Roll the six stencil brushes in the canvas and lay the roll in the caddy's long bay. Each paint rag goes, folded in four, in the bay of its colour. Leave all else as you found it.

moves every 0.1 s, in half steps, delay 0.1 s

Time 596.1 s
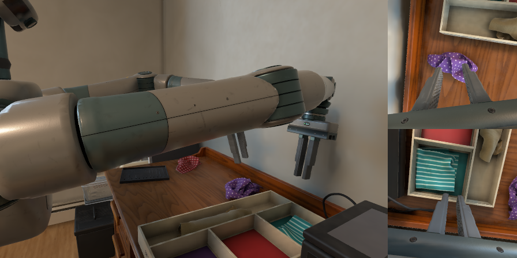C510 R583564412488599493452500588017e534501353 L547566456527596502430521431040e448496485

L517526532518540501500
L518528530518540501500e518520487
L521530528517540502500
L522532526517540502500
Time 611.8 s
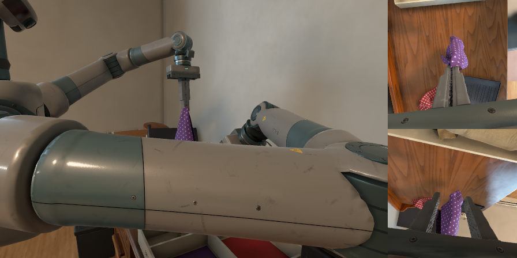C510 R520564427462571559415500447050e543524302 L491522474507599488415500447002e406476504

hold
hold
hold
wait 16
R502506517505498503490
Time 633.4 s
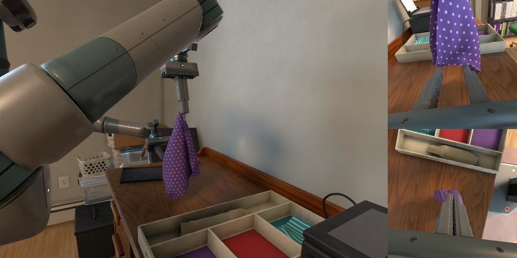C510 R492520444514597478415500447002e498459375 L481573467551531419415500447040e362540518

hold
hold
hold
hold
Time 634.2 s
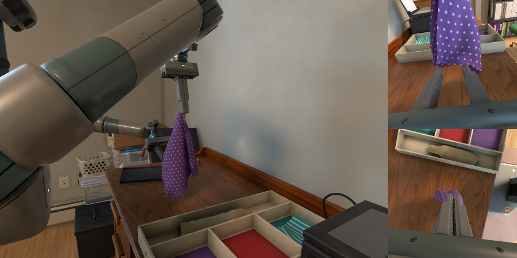C510 R492520444514597478415500447002e498459375 L481573467551531419415500447040e362540518

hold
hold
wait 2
L497516510507500504500
L495532522511500508500
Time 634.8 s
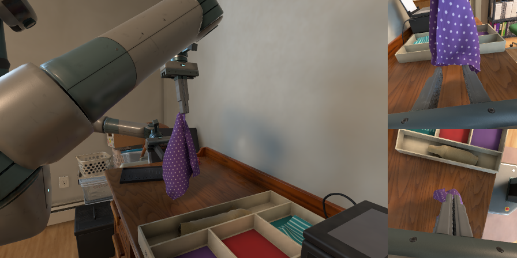C510 R492520444514597478415500447002e498459375 L481574467550531419415500447040e362540518

L492532535515498510500
L489520537511500508500
L491508529509500505500
hold
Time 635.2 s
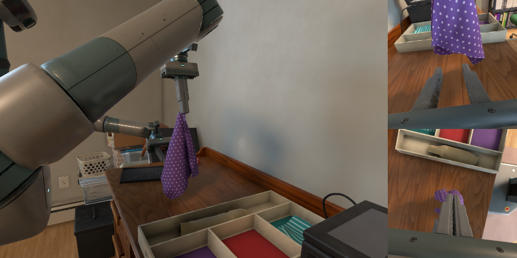C510 R492520444514597478415500447002e498459375 L480579473549539422415500447040e362539518

hold
hold
hold
hold
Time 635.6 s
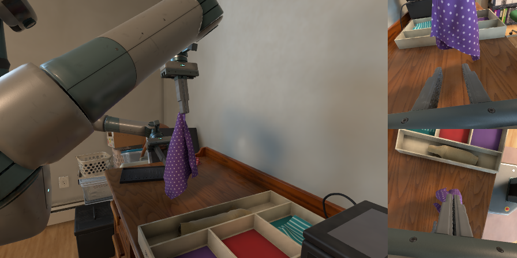C510 R492520444514597478415500447002e498459375 L479579475548541423415500447040e362539518

hold
hold
hold
hold
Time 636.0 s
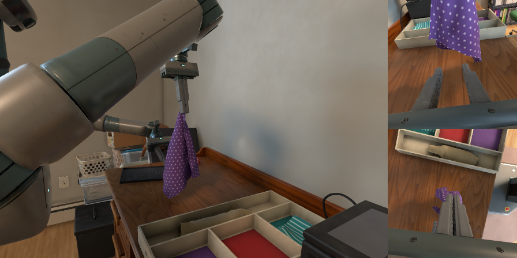C510 R492520444514597478415500447002e498459375 L479579475549541423415500447040e362539518

hold
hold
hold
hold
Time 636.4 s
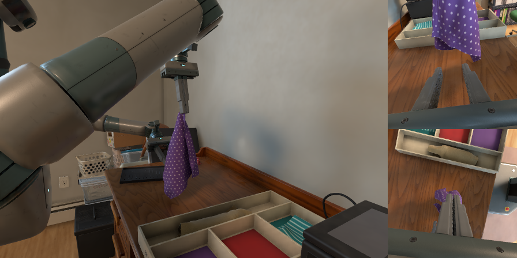C510 R492520444514597478415500447002e498459375 L479579475549541423415500447040e362539518

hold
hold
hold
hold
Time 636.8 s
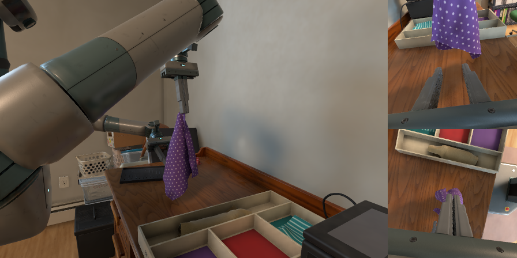C510 R492520444514597478415500447002e498459375 L479579475549541423415500447040e362539518

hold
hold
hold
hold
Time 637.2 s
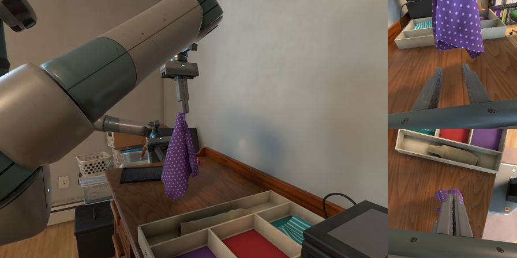C510 R492520444514597478415500447002e498459375 L479579475549541423415500447040e362539518

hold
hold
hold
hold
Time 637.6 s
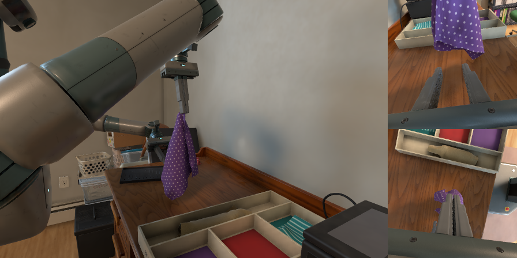C510 R492520444514597478415500447002e498459375 L479579475549541423415500447040e362539518

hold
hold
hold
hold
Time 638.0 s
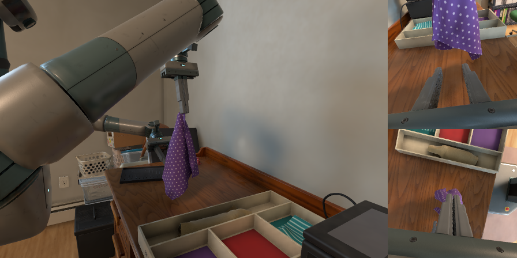C510 R492520444514597478415500447002e498459375 L479579475549541423415500447040e362539518

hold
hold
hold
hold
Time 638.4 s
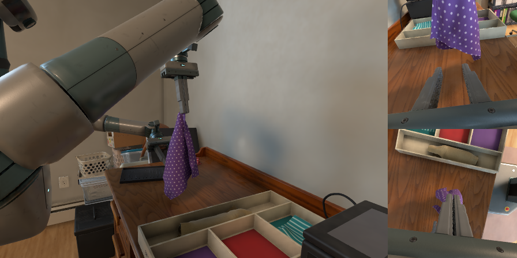C510 R492520444514597478415500447002e498459375 L479579475549541423415500447040e362539518

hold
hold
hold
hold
